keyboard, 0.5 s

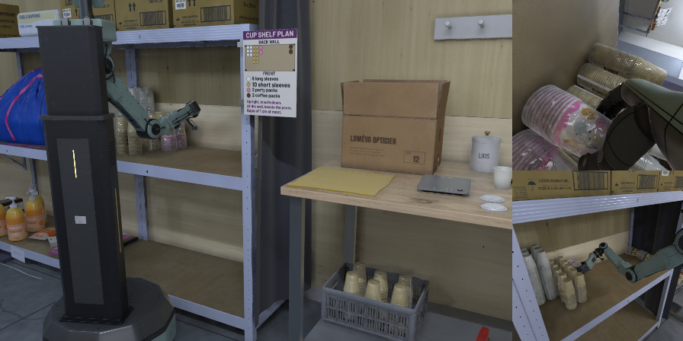R -518 371 2644, -28 40 87, -91 18 -37, 70, tips 20 12 149, 27 104 150, 6 98 150, -16 96 145. Base. Camera 1326, 0 23 97, 100 1 0

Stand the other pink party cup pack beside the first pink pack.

> z38 thumb -9 -59 7 index 0 41 1 middle 1 34 4 ring 0 10 0
